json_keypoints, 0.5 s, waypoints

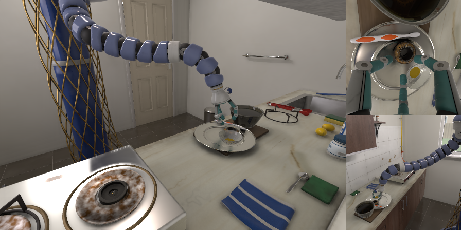R 934 -322 96, 36 -6 -93, 33 -93 18, 53, tips 0 -35 147, 30 17 147, -30 17 147. Camera 804 -1094 433, -16 91 -39, 98 17 -1
{"arm": {"points": [891.4, -315.2, 208.1, 922.3, -288.4, 89.4, 946.2, -356.5, 103.0], "thumb": [0.0, -34.8, 146.8], "index": [30.3, 17.3, 146.9], "middle": [-29.9, 17.1, 146.8]}}

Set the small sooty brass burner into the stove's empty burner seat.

{"arm": {"points": [891.7, -315.9, 186.7, 924.1, -294.0, 69.3, 943.9, -350.3, 79.9], "thumb": [0.0, -27.8, 146.8], "index": [25.3, 14.3, 146.9], "middle": [-24.9, 14.1, 146.8]}}
